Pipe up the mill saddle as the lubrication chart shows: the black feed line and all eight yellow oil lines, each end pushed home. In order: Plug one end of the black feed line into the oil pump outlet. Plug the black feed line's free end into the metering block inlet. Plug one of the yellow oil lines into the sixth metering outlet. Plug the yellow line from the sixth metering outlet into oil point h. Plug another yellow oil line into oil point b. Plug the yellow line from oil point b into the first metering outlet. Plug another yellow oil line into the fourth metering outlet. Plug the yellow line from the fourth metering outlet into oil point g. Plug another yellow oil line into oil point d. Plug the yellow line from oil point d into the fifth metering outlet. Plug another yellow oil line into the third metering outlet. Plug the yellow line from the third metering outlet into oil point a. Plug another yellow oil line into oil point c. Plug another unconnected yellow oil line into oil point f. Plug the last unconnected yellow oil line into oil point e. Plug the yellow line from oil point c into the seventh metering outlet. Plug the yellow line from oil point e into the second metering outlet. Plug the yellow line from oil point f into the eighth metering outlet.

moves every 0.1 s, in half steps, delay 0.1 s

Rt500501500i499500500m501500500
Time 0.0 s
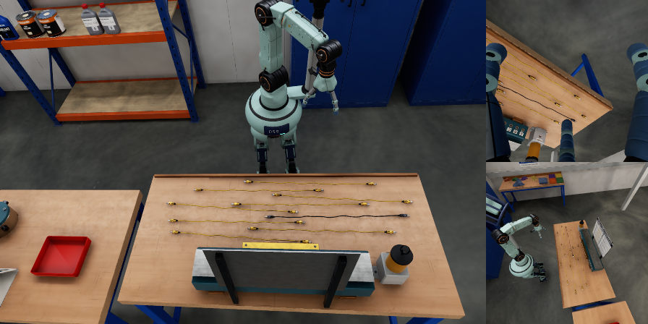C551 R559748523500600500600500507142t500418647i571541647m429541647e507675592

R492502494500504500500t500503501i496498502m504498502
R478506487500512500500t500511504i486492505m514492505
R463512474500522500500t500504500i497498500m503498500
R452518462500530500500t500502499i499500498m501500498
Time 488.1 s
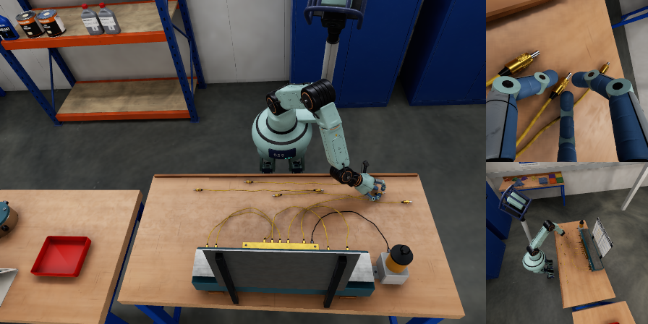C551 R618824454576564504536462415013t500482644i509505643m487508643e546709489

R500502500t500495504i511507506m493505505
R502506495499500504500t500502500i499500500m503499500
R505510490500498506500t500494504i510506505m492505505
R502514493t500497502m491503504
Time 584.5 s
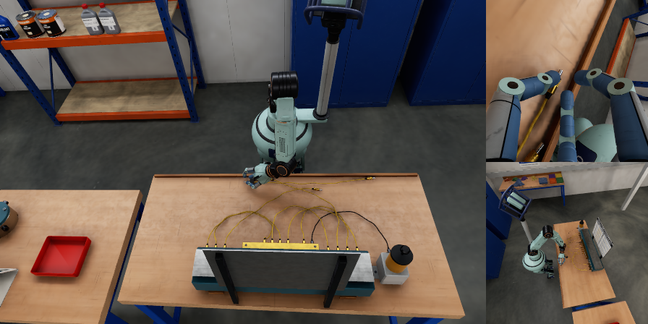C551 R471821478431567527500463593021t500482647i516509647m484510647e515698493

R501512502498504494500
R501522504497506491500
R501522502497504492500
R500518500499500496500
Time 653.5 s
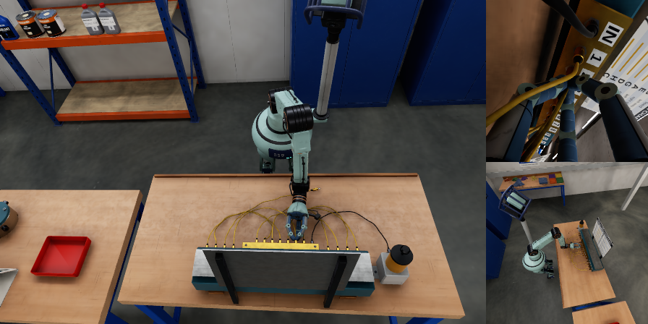C551 R519816397482513402482402490000t500495647i505503646m492505647e526723474

R497500480
R497498480
hold
hold
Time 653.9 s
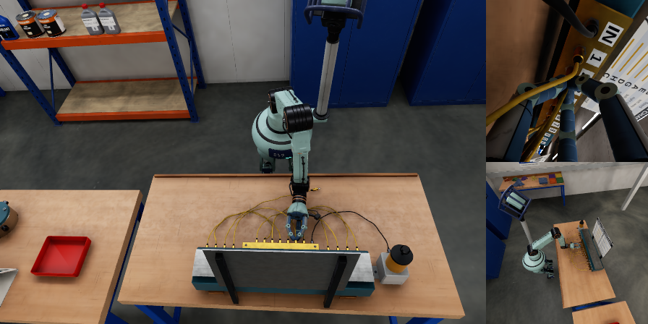C551 R519816397482513402482402490000t500494647i504503646m492505647e526723474

R498500488
R498500494
R497500499
R499500503
R499500504
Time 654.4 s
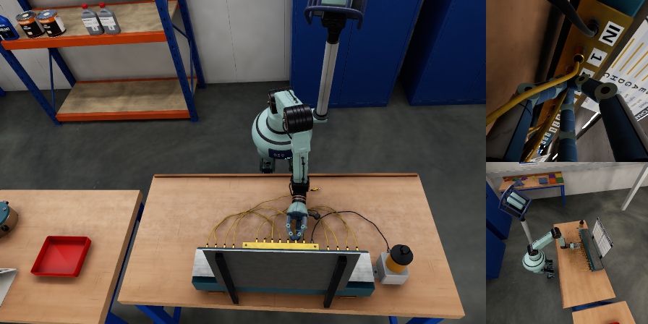C551 R519816397482513402482402490000t500494648i505503646m492505647e526723474

R501502504
R501502504t500509496i493496496m509494495
Rt500507497i496497498m506496497
Ri495497498
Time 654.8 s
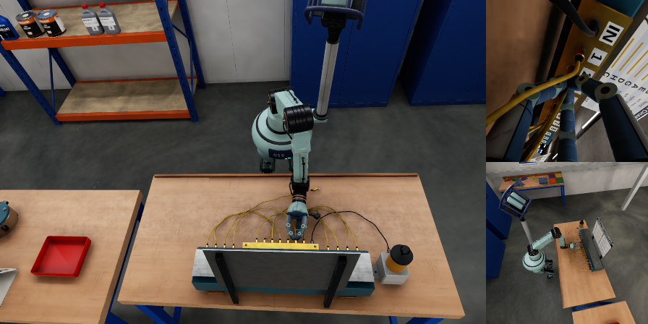C551 R519816398482513402482402491000t500494648i505503646m492505648e526723474

Rt500508496i494496496m508495495
Rm508494495
Rt500503497i497498497m505496496
Rt500495498i504502499m498500498
Rt500489499i509505500m494503499
Rt500489500i509506501m493504500
Rt500493500
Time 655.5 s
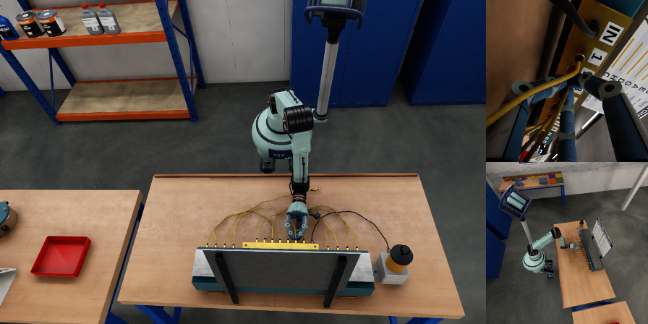C551 R519816398482513402482402491006t500489646i510505646m490506646e526723474

R500498500t500498500
Ri501500500m499500500
R501498502
R509488512i499500500
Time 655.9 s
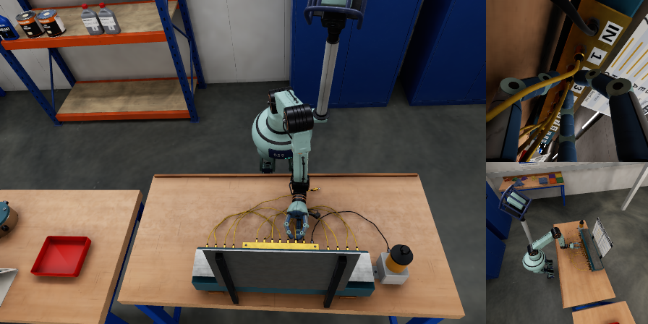C551 R519816398482513402482402491019t500483647i516509647m485509647e526723474

R517474524
R518460525
R515446522
R508436521
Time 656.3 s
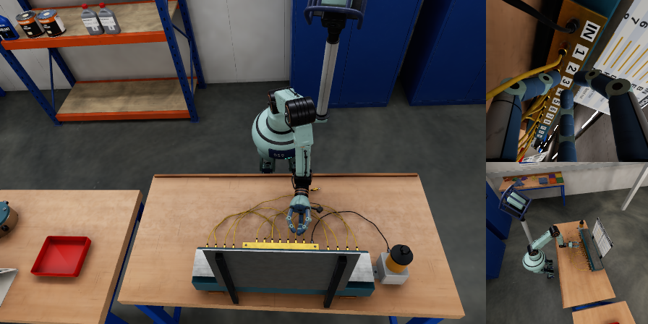C551 R522809403482513402482402491019t500483647i515509647m485508647e528717477

R504432522500498500500
R505454519502494495500
R507480519509490490500i501500500
R509488524514484486500
